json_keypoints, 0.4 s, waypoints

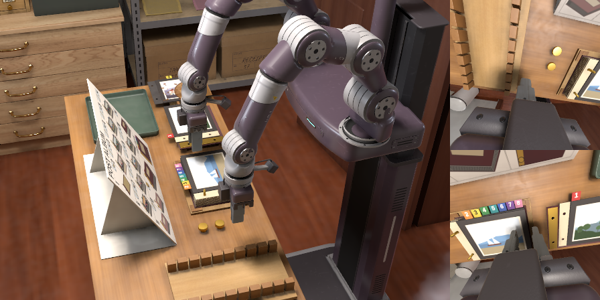R 425 -92 944, -1 1 -100, -5 -100 -1, 31. L 419 247 967, -1 -1 -100, -6 -100 1, 0. Base. Camera 842 1343 2129, -26 -73 -63, -95 32 2
{"right": {"points": [426.0, -93.1, 1063.7, 426.1, -66.9, 943.8, 423.5, -117.8, 943.6]}, "left": {"points": [419.7, 247.7, 1086.7, 418.4, 237.1, 966.7, 419.6, 257.0, 966.6]}, "base": [0.0, 0.0, 0.000]}

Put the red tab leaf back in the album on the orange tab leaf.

{"right": {"points": [432.0, -185.8, 1060.1, 433.2, -156.1, 940.1, 429.7, -215.2, 940.1]}, "left": {"points": [419.6, 247.3, 1086.8, 418.2, 235.1, 966.9, 419.6, 258.4, 966.7]}, "base": [0.2, 0.1, 0.000]}
